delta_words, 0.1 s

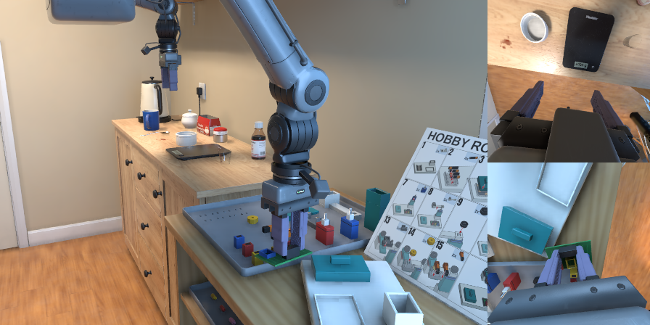R 82 353 740, 0 100 0, -81 0 -58, 31. L -279 158 1689, 0 100 0, 42 0 -91, 94. Base. Camera 441, 0 26 97, 100 0 0

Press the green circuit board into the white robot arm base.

R right 30 near 41 ccw 18 close 29 L right 0 B500500500
